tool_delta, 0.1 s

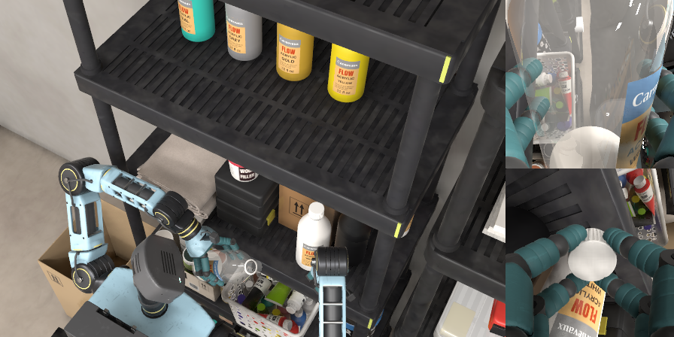R 167 1504 815, 5 94 35, -82 24 -53, 11, tips 22 -10 128, 19 18 130, -19 10 128, -19 -6 129. L -92 1509 841, 60 71 -37, -56 4 -83, 73, tips 19 44 131, 19 -45 132, -19 -44 133, -19 45 132. Camera 2593, -1 79 61, 100 2 0

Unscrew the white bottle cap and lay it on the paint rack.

R517489540488519529489t497526483i500458470m500464471r500537468 L500500500500500500485t500468495i500552485m500551485r500448485
